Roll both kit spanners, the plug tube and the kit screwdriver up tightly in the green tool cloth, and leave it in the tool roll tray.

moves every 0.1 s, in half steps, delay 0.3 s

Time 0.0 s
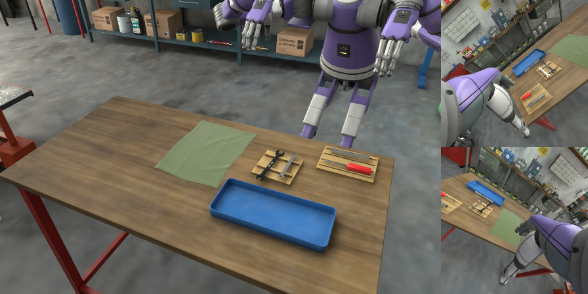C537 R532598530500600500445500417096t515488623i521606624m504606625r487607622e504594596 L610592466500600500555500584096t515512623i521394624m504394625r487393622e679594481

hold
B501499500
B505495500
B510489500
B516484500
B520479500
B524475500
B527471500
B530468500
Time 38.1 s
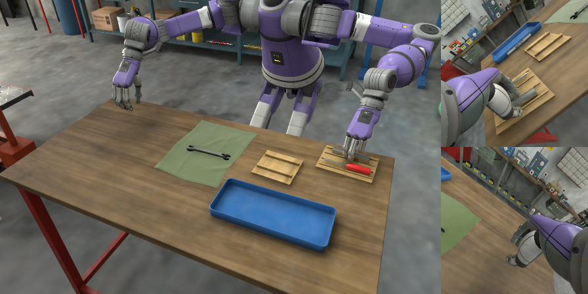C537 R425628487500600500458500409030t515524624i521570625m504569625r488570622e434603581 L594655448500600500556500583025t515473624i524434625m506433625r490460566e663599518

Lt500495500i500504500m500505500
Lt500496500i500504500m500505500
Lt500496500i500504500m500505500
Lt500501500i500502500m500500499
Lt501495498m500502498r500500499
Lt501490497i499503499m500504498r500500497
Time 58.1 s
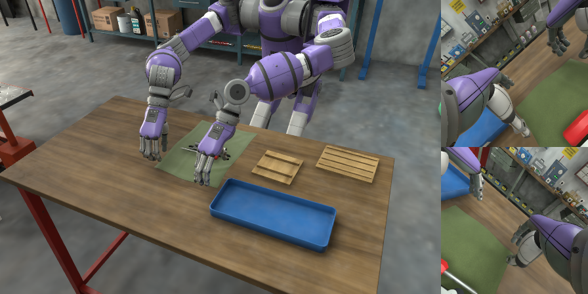C537 R450649447500600500469501405031t515524624i521570625m504570625r488570622e454608545 L489649427500600500562500579096t515512623i521395624m504394626r487395622e575582467

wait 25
Lt499493501i500505501m500502499r500503500
Lt499487501i500510501m500508499r500508500
Lt500484501i500514501m500512500r500512500
Lt500487500i500512500m500513500r500511500
Lt500487500i500511500m500513500r500511500
Lt500486500i500511500m500512500r500511500
Lt500485500i500511500m500512500r500511500
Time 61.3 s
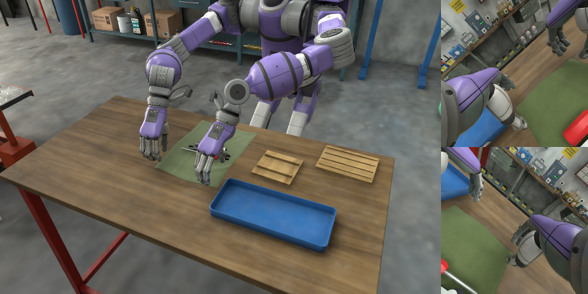C537 R450649447500600500469501405031t515524624i521570625m504570625r488570622e454608545 L489649427500600500562500579073t515496624i521410626m504406625r488405622e575582467

Lt500489500i500511500m500512500r500511500
Lt500498500i500505500m500512500r500512500
Lt500499500i500506500m500505500r500511500
Lt500498500m500504500r500506500
Lt500494499i500505499m500501500r500503500
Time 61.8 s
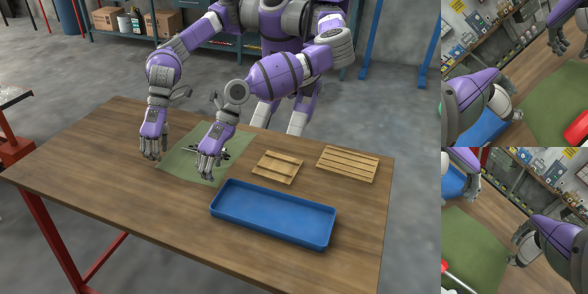C537 R450649447500600500469501405031t515524624i521570625m504570625r488570622e454608545 L489649427500600500562500579037t515478624i521426626m504426625r488423622e575582467

Lt500501500i500502500
Lt500496499i500503499m500501499
Lt501487497i500508498m500504499
Lt500498500i500501500m500501500
L500502500t500505501i500496501m500500501
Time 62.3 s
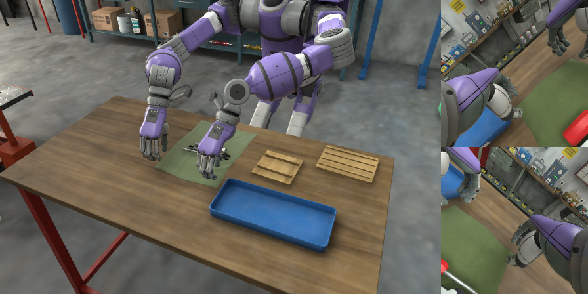C537 R450649447500600500469500405031t515524624i521570625m504570625r488570622e454608545 L489649427500600500562500579031t515476624i521431625m504429625r488430622e575582467

R502510504 L501510503
R504520505 L503518507t500504501
R504524505 L503522507
R504524505 L503524507
R504524505 L503524507
